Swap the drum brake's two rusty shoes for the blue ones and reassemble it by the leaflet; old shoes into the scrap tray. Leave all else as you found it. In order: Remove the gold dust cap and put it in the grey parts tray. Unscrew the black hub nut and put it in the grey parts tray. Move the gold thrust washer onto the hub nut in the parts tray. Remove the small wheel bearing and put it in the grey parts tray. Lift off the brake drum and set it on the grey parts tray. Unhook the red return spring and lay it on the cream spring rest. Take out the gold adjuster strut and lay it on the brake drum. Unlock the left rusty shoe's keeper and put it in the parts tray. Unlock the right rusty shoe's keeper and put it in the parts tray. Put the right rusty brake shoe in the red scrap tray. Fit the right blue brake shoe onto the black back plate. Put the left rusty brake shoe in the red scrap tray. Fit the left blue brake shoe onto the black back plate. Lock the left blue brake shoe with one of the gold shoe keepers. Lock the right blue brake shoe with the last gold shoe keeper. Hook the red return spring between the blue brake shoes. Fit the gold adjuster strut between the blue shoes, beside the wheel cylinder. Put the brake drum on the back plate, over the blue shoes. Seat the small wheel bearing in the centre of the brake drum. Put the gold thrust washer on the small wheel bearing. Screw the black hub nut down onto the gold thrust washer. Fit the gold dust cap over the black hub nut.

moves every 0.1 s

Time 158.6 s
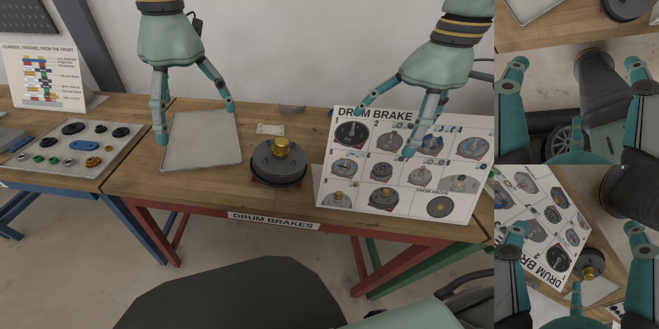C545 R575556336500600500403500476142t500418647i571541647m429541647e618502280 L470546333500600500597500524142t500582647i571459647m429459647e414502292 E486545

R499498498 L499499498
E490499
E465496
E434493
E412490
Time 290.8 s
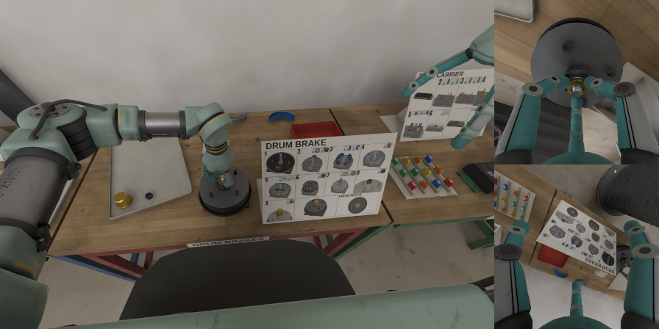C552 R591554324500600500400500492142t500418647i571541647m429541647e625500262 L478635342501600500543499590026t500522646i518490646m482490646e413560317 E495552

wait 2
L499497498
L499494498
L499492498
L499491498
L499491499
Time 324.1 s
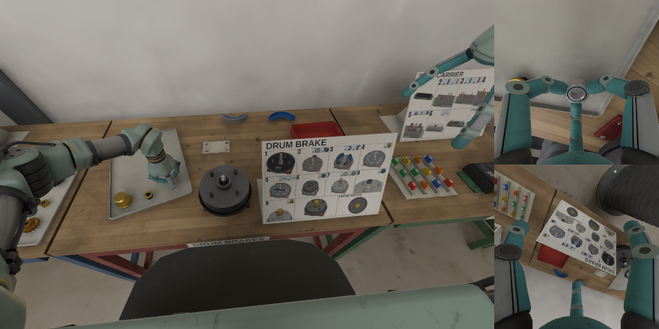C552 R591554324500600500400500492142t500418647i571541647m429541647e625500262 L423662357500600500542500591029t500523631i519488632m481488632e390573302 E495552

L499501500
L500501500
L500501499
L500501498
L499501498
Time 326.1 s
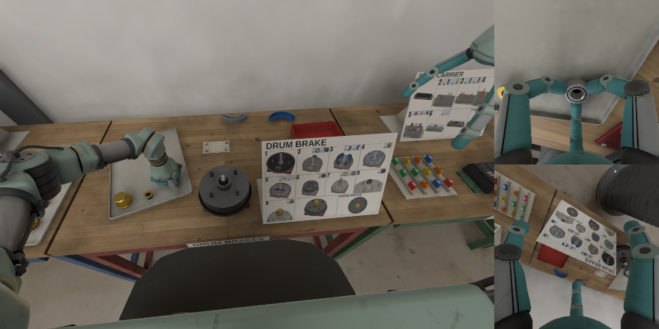C552 R591554324500600500400500492142t500418647i571541647m429541647e625500262 L423667358500600500542500591029t500523631i519488631m481488632e392576302 E495552

Li488507493
hold
Lt500492496i488506493m512506493
hold
hold
Lt500495497i492504496m508504496
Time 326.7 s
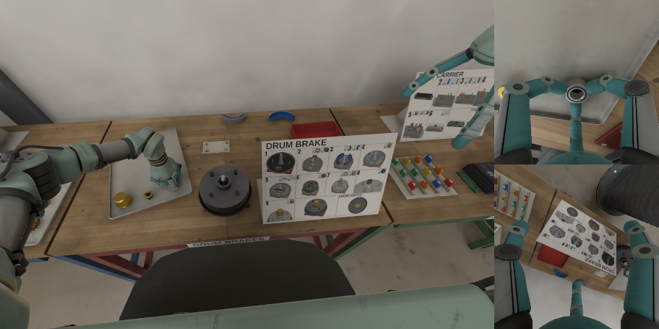C552 R591554324500600500400500492142t500418647i571541647m429541647e625500262 L423666357500600500542500591029t500523631i519488632m481488632e392576302 E495552

Lt500499499i498501499m502501499
Lt500501500i501500500m499500500
Lt500502500i502499500m498499500
Lt500503500i503498500m498498500
Lt500505500i504498500m495497500
Li504498500
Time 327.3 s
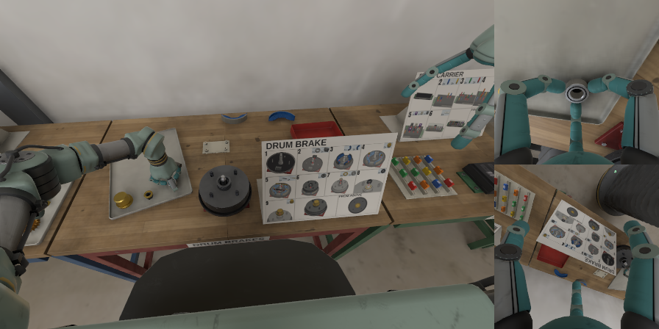C552 R591554324500600500400500492142t500418647i571541647m429541647e625500262 L423666358500600500542500591037t500527631i523486632m478486632e392576302 E495552

Lt500502501m496499500
Lt500501501
Li501500501
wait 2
L500489498500503499500
L500478498500506499500
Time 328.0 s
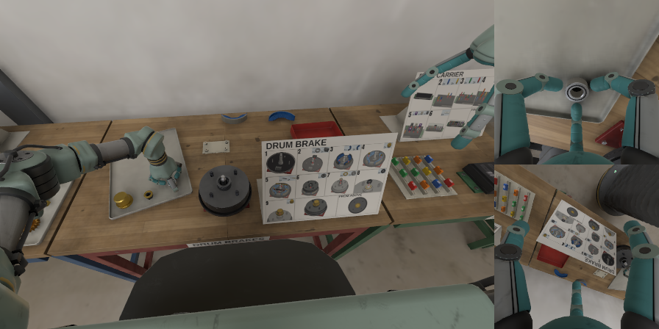C552 R591554324500600500400500492142t500418647i571541647m429541647e625500262 L423666357500600500543500590044t500530632i526485633m474485632e392575302 E495552

L501463497500508500500
L503454496500509500500
L509448495500509500500
L516449493499509500500
L524453491499508500500
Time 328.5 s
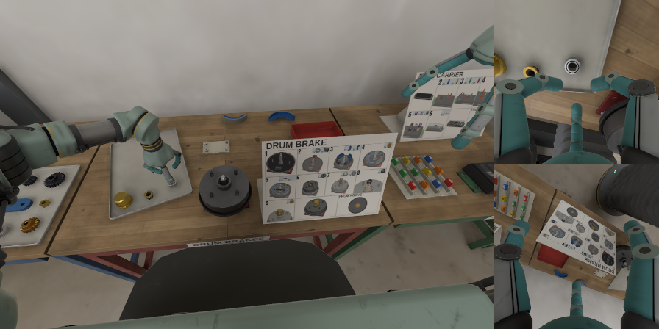C552 R591554324500600500400500492142t500418647i571541647m429541647e625500262 L427645356501600500555499583044t500530632i526485633m474485632e387563302 E495552

L529457489499508500500
L534460487500509500500
L536461486500509500500
L538463485500509500500
L539465485499508500500
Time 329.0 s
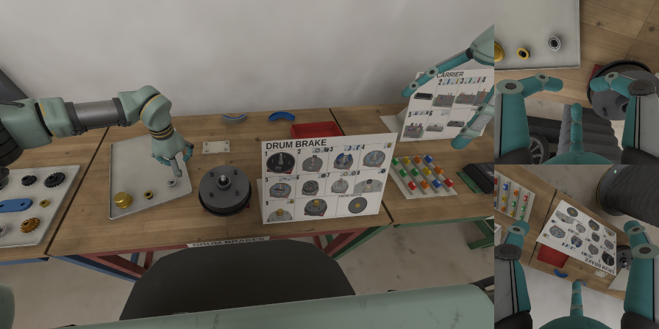C552 R591554324500600500400500492142t500418647i571541647m429541647e625500262 L443628350500600500566499575044t500530632i526485633m474485632e390553305 E495552

L541470485499508500500
L543476486500508500500
L546484486500509500500
L548489486500509500500
L549493487499509499500
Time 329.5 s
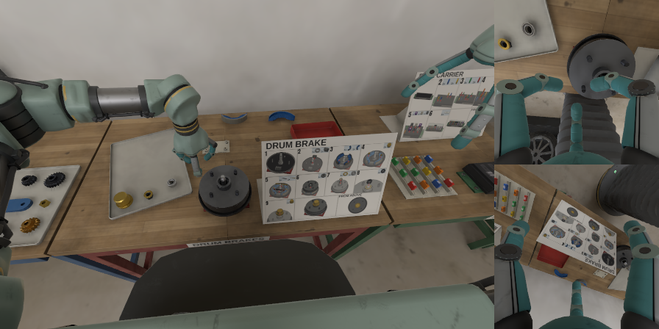C552 R591554324500600500400500492142t500418647i571541647m429541647e625500262 L463620345500600500575500566044t500530632i526485633m474485632e400547311 E495552

L548495488500509499500
L540497490500508499500
L530498492500508500500
L516499495
hold
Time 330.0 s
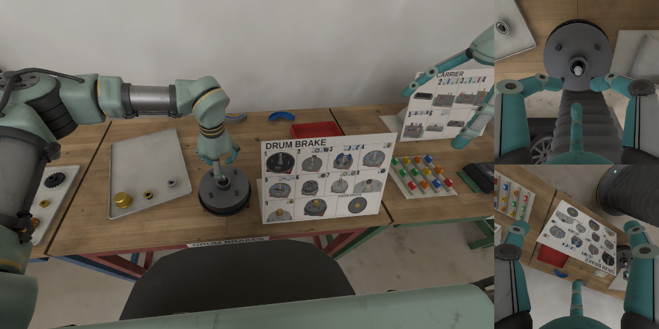C552 R591555324500600500400500492142t500418647i571541647m429541647e625500262 L477619342500600500582500557044t500530632i526485633m474485632e412547317 E495552

hold
hold
hold
Lm500500501
Lt500506506i505497505m494497506
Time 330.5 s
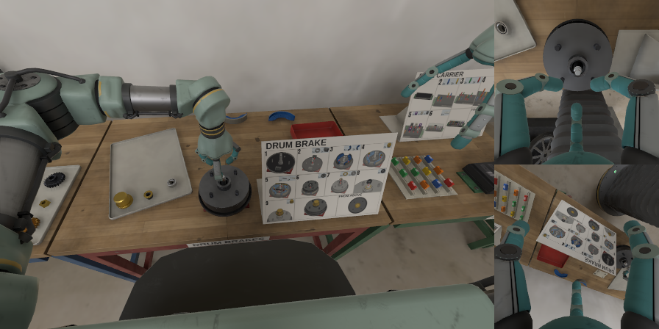C552 R591554324500600500400500492142t500418647i571541647m429541647e625500262 L477619342500600500582500557045t500530633i526485633m474485633e412547317 E495552

Lt500521514i519489514m481489514
Lt500537514i530483514m470483514
Lt500539508i535480508m466480508
Lt500530501i527484501m473484501
Lt500516498i516491498m484491498
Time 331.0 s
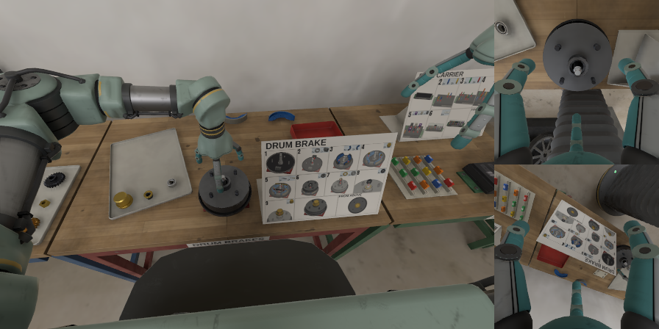C552 R591554324500600500400500492142t500418647i571541647m429541647e625500262 L477619342500600500582500557139t500578648i567461648m433461648e412547317 E495552

hold
hold
hold
hold
L498499498 B500500498
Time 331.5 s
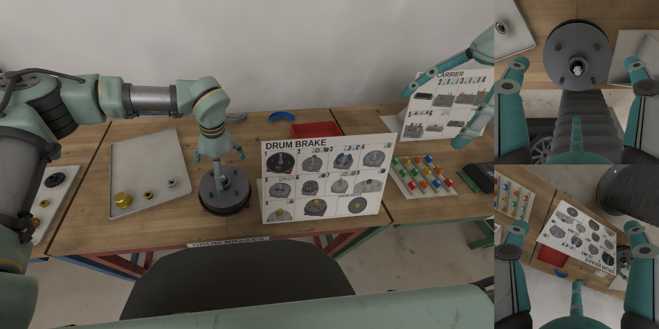C552 R591554324500600500400500492142t500418647i571541647m429541647e625500262 L477619342500600500582500557142t500582646i571459647m429459647e412547317 E495552

L497499498 B500500497
L495499498500499500500 B500501496
L495498497 B500501495
L493498497500498500500 B500501493
L493498497 B500501492
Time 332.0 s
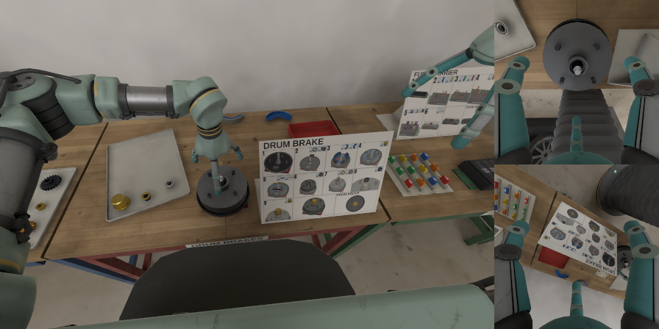C552 R591554324500600500400500492142t500418647i571541647m429541647e625500262 L475619341500600500581500558142t500582646i571459647m429459647e411547316 E495552

L492499497500498500500 B500501491
L491499497500498500500 B500501490
L490499497500497500500 B500502488
L489499496500497500500 B500502487
L488499495500497500500 B500502487
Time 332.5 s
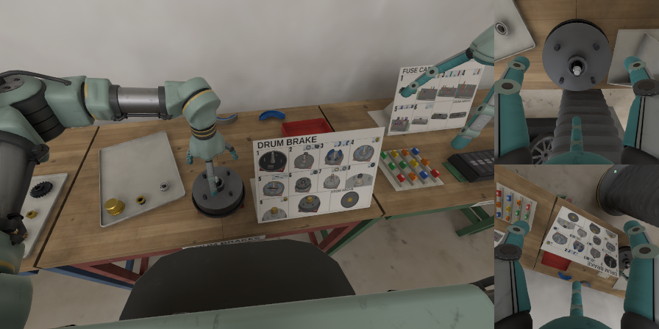C552 R591554324500600500400500492142t500418647i571541647m429541647e625500263 L472619340500600500579500561142t500582646i571459647m429459647e407547315 E495552

L487499495500496500500 B500502486
L487499495500496500500 B500502484
L487499495500496500500 B500502483
L486499494500496500500 B500502483
L485499494500496500500 B500503482
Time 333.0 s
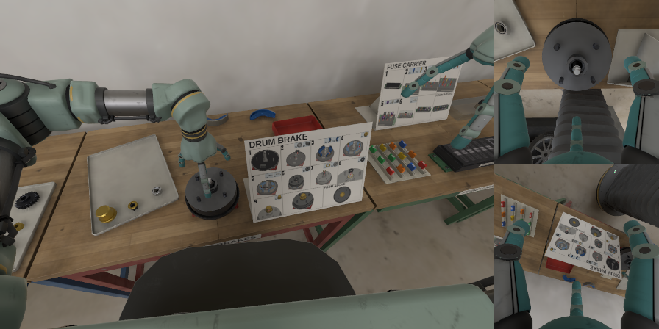C552 R591555324500600500400500492142t500418647i571541647m429541647e625500263 L466619338500600499575500566142t500582646i571459647m429459647e402547312 E495552

L484499494500495500500 B501503481
L483499493500495500500 B501503480
L483499493500495500500 B500502479
L483499492500495500500 B500503478
L483498491500495500500 B500503478
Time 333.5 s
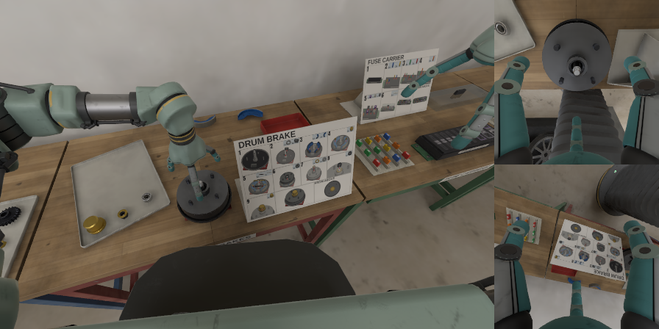C552 R591555324500600500400500492142t500418647i571541647m429541647e625500263 L459619336500600500570500572142t500582646i571459647m429459647e395547308 E495552

L482498491500495500500 B500503477
L481499491500494500500 B500503477
L482499490500494500500 B500503476
L481499490500494500500 B500503476
L482499490500494500500 B500504475
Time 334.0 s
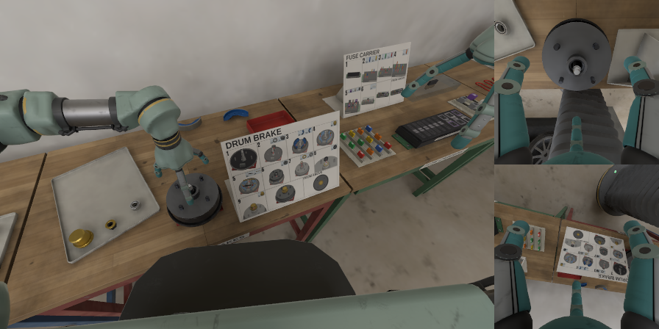C552 R591554324500600500400500492142t500418647i571541647m429541647e625500262 L452619333500600500564500577142t500582646i571459647m429459647e389547304 E495552

L481499489500494500500 B501504475
L481499488500494500500 B501503475
L481499488500494500500 B500503475
L482499488500494500500 B500504474
L482499487500494500500 B500504474
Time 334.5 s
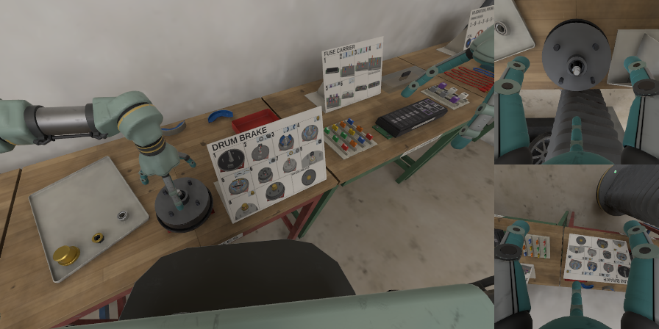C552 R591555325500600500400500492142t500418647i571541647m429541647e625500263 L443619328500600500556500583142t500582646i571459647m429459647e381547297 E495552

L482499486500494500500 B500503475
L482499486500494500500 B500503475
L482499486500494500500 B500503474
L483499487500494500500 B500504474
L483499486500494500500 B501504475
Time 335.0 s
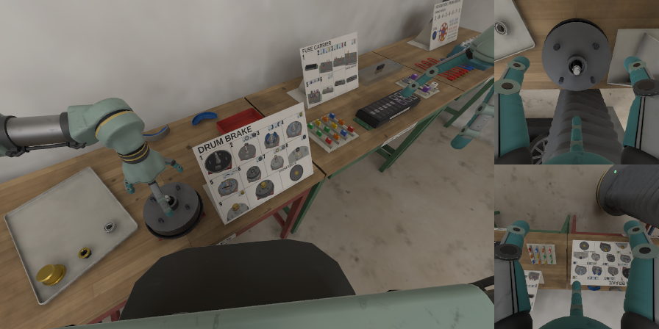C552 R591554325500600500400500492142t500418647i571541647m429541647e625500262 L437619323500600500549500587142t500582646i571459647m429459647e374548291 E495552

L483499486500494500500 B501503475
L483499486500494500500 B500503476
L485499485500494500500 B500503476
L486498485500494500500 B500503476
L486499485500494500500 B500503477
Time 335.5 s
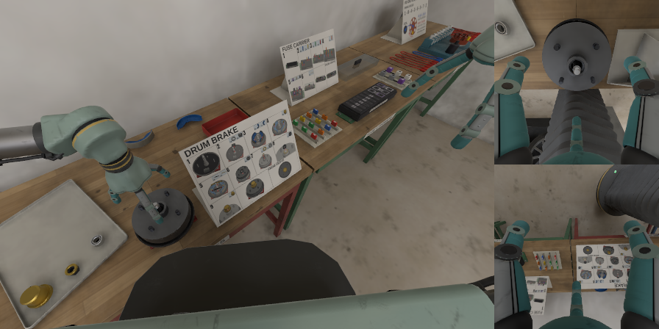C552 R591554325500600500400500492142t500418647i571541647m429541647e625500262 L430619317501600500540500592142t500582646i571459647m429459647e368548284 E495552

L487499486500495500500 B500503478
L487499486500495500500 B500503478
L487499486500495500500 B500503478
L488499486500495500500 B500503479
L488499486500495500500 B501503480
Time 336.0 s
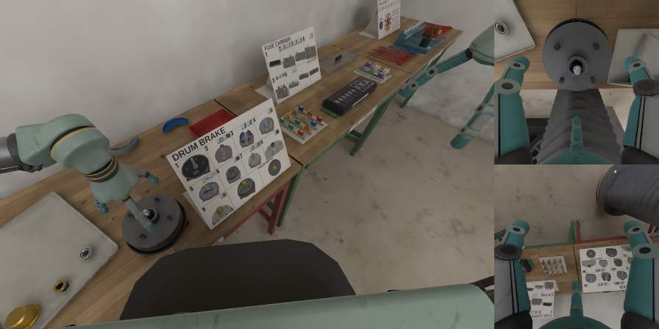C552 R591554325500600500400500492142t500418647i571541647m429541647e625500263 L424619311501600500532500595142t500582646i571459647m429459647e363549275 E495552

L490499487500495500500 B500503481
L490499488500496500500 B500503482
L491499488500496500500 B500502483
L491499488500496500500 B500502484
L492499489500496500500 B500502484
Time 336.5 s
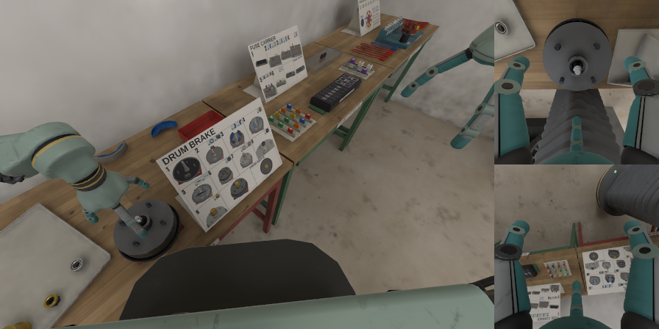C552 R591554325500600500400500492142t500418647i571541647m429541647e625500263 L420619306501600500526500597142t500582646i571459647m429459647e360549269 E495552

L493499489500497500500 B500502485
L493499490500497500500 B500502487
L494499491500497500500 B500502488
L494499491500497500500 B501501489
L495499492500497500500 B500501490
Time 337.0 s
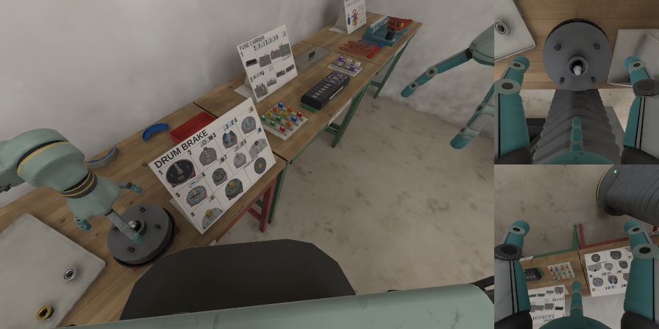C552 R591554325500600500400500492142t500418647i571541647m429541647e625500263 L417619302501600500521500598142t500582646i571459647m429459647e358550264 E495552

L496499493 B500501491
L497498493500498500500 B500501492
L497498494 B500501494
L497499495 B500501495
L498499496500499500500 B500501496
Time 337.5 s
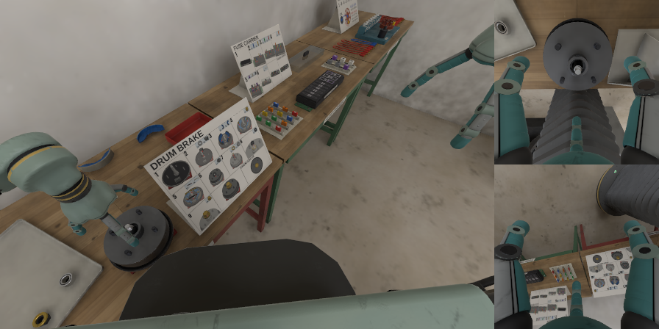C552 R591554325500600500400500492142t500418647i571541647m429541647e625500263 L415619300501600500519500598142t500582646i571459647m429459647e357550261 E495552

B500500497
L499499498
hold
hold
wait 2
E507501
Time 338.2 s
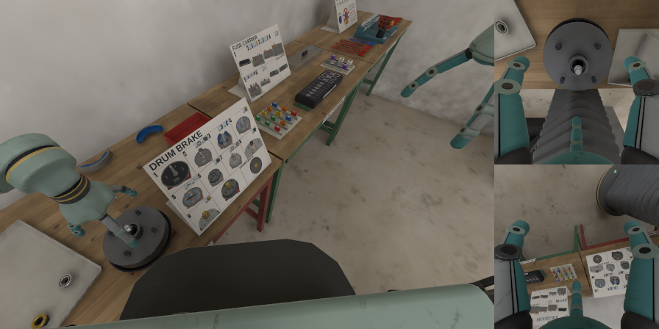C552 R591554325500600500400500492142t500418647i571541647m429541647e625500263 L415619299501600500518500598142t500582646i571459647m429459647e357550261 E495552

E527502
E559503
E593504
E620504
E634505
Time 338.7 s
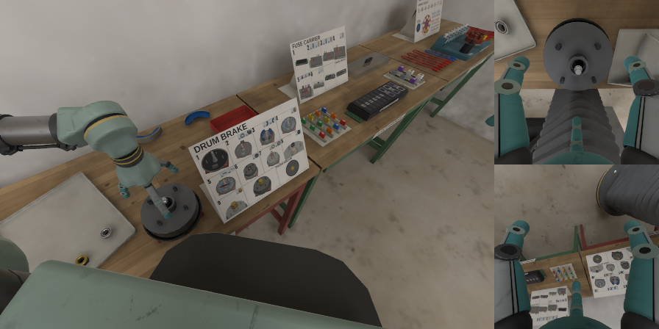C553 R616554290500600500403500524142t500418647i571541647m429541647e628500220 L441619323501600500549500587142t500582646i571459647m429459647e373550305 E514553

E633505
E616504
E587503
hold
hold
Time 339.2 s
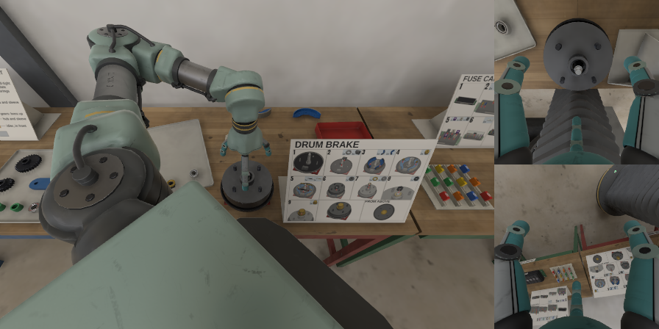C554 R629554217500600500431500573142t500418647i571541647m429541647e601499152 L499618339500600499588500547142t500582646i571459647m429459647e432549361 E546554

hold
hold
hold
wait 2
L500508500t500493500i495503500m505503500
L501517500t500487500i490506500m510506500
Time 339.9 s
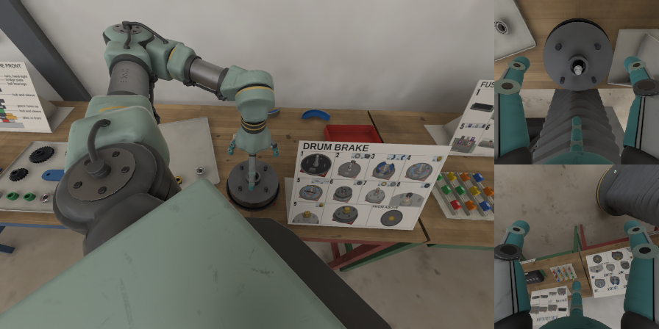C554 R628554214500600500433500575142t500418647i571541647m429541647e599499149 L502619339500600499589500545142t500580647i569460647m431460647e436549362 E548554

L502523500t500488500i490506500m510506500
L502524500t500491500i491505500m509505500
L501525500501501500500t500494500i490505500m510505500
L500525500t500496500i490506500m510505500
L500522500t500495500i491506500m509505500
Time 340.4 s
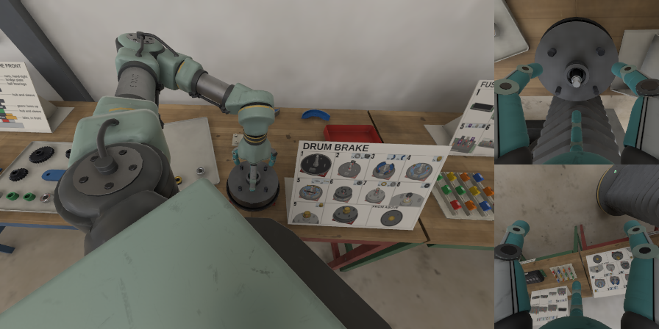C554 R628554214500600500433500575142t500418647i571541647m429541647e599499149 L503630340500600500590500544108t500564647i553469647m447469647e439554363 E548554

L499518500t500494500i490506500m509506500
L499515500t500492500i490506500m510506500
L499514500t500492500i490506500m510506500
L499514500t500491500i496502500m508505500
L499513500t500492500i495502500m504502500
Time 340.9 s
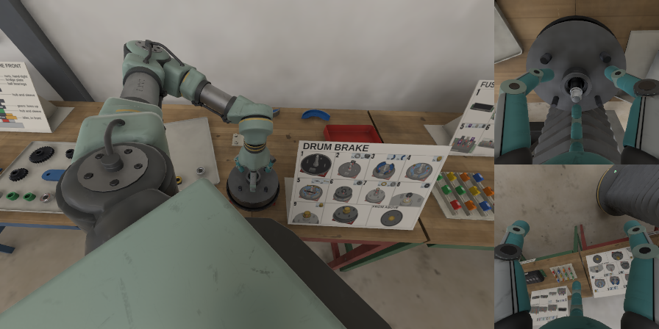C554 R628554214500600500433500575142t500418647i571541647m429541647e599499149 L503638340500600500590500544080t500553647i540477647m461477647e440558363 E548554

L499509499t500492500i497502500m503502500
Lt500499499i497502499m503502499
L499500499t500493499i488507497m512507497
Lt500498500i499501500m501500500
Lt500490499i491505498m508504498
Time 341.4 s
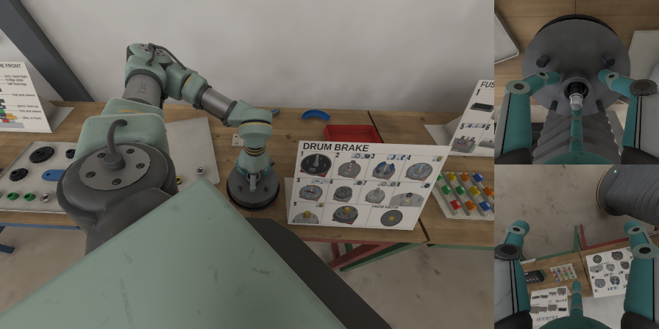C554 R628554214500600500433500575142t500418647i571541647m429541647e599499149 L503640340500600500590500544061t500544646i531482645m469482645e440559363 E548554

Lt500498500i505497501m495497501
hold
Lt500498501i498501501m502501501
Lt500496501i496502501m503502501
Lm504502500
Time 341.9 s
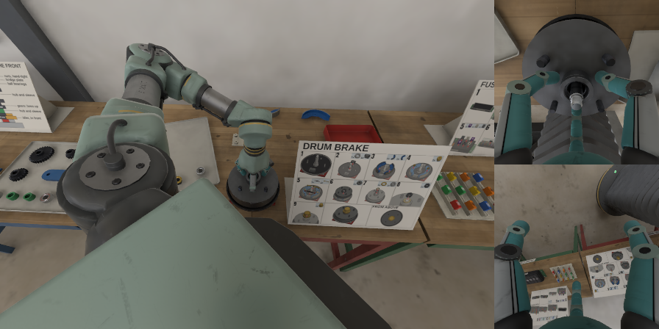C554 R628554214500600500433500575142t500418647i571541647m429541647e599499149 L503640340500600500590500544058t500539647i531482646m469482647e440559363 E548554

Lt500495500i496502500m504502500
Lt500494500i495503500m504503500
Lt500494500i495503500m504503500
Lt500495500i499500500m504503500
Lt500499500m504502500
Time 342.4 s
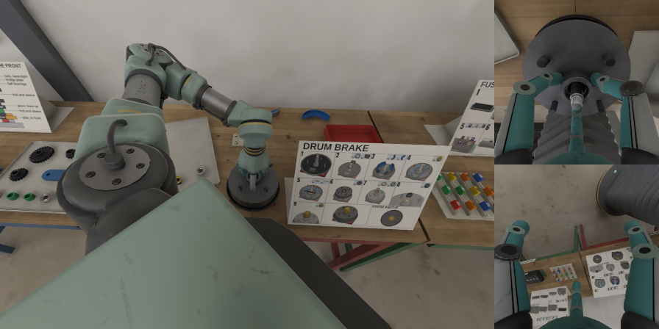C554 R628554214500600500433500575142t500418647i571541647m429541647e599499149 L503640340500600500590500544047t500532647i528483647m474485647e440559363 E548554

Lt500492497i490506496m509505497
Lt500477490i471517485m526515486
Lt500465481i458525470m539523471
Lt500462478i455527464m543525465
Lm542524466
Lt500463479i456527465
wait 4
L499497499
hold
hold
hold
L499495499
L499494499
L500493499
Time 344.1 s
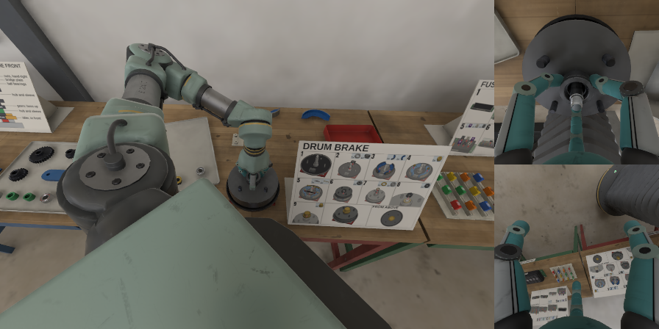C554 R628554213500600500433500575142t500418647i571541647m429541647e599499149 L503640340500600500590500544042t500529646i526484646m476486646e440559363 E548554

L500492499
L500491499
L500489499
L500488499
L500487498
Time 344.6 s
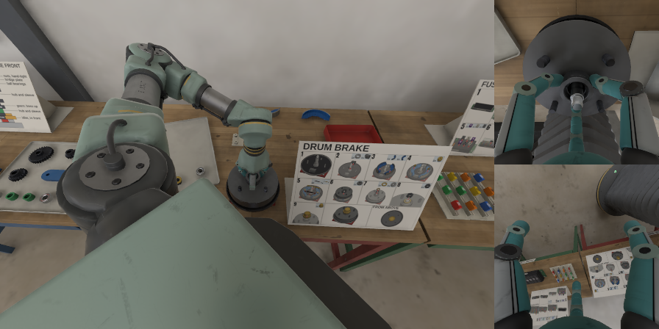C554 R628554213500600500433500575142t500418647i571541647m429541647e599499148 L503640339500600500590500544042t500529646i526484646m476486646e440559362 E548554

L501487498
L501487498
L501487498
L501488498
L500482498
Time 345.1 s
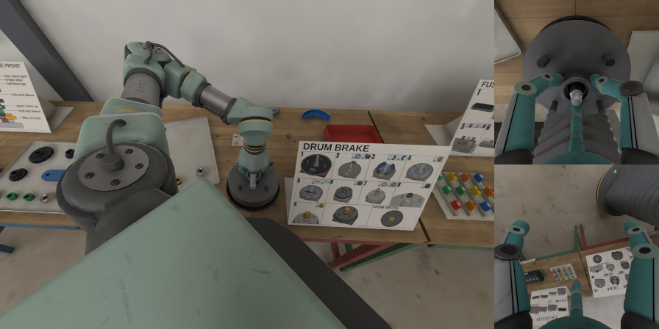C554 R628554213500600500433500575142t500418647i571541647m429541647e599499148 L503638339500600500590500544042t500529646i526484646m476486646e440558362 E548554

hold
hold
hold
L500492498
hold
hold
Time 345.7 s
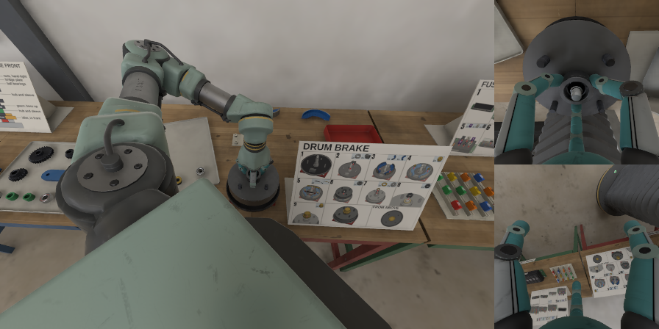C554 R628554213500600500433500575142t500418647i571541647m429541647e599499148 L503636339500600500590500544042t500529646i526484646m476486646e439557362 E548554

hold
hold
L500492497
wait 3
L500491498
L500489498
L500487498
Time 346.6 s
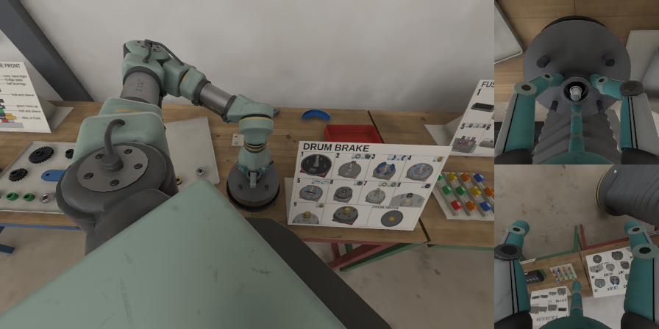C554 R628554213500600500433500575142t500418647i571541647m429541647e599499148 L503636339500600500590500544042t500529646i526484646m476486646e440557362 E548554

L500485498
L500484498
L499484498
L499484498
L499485498
